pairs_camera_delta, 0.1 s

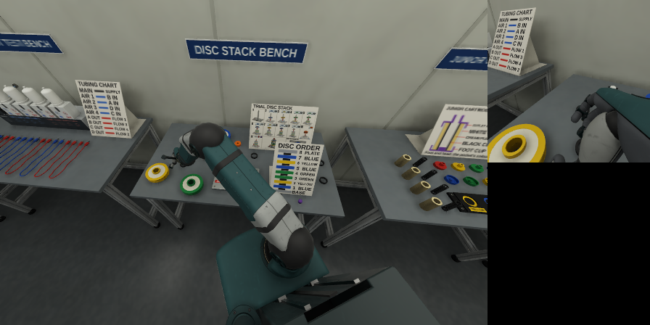R -412 -9 925, -65 51 57, -7 -78 62, 36, tips 15 12 111, 15 82 112, 6 44 74. Base. Camera 850, 0 -62 -79

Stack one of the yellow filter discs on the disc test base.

position x=-49 y=+16 z=+23 rotation rx=+0.5 ry=-1.1 rz=-3.0 grip=+1 thumb thumb_x=+0 thumb_y=+0 thumb_z=+0 index index_x=+0 index_y=+0 index_z=+0 middle middle_x=+0 middle_y=+0 middle_z=+0 | base forward=+0 left=+0 turn_left=+0.0
